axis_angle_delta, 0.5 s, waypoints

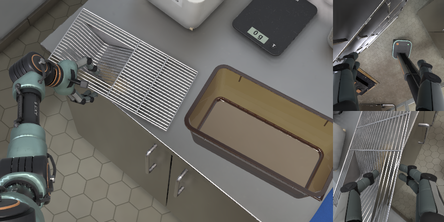R 595 -321 39, 24 -55 -80, -85 29 -45, 44, tips 0 -31 146, 12 30 147, -12 30 147. L 314 327 494, 0 0 -100, 0 -100 0, 126, tips 0 75 145, 12 -74 147, -12 -74 147. Camera -75 -429 1348, 40 -6 -91, -8 -100 3

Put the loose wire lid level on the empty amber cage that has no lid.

right position: 0.8 -0.5 -0.6; gripper: 2.4; thumb: 0.0 1.2 0.0; index: 0.0 -1.0 0.0; middle: 0.0 -1.0 0.0
left position: 0.0 0.0 0.0; rotation: 0.61 -0.79 0.01 0.1
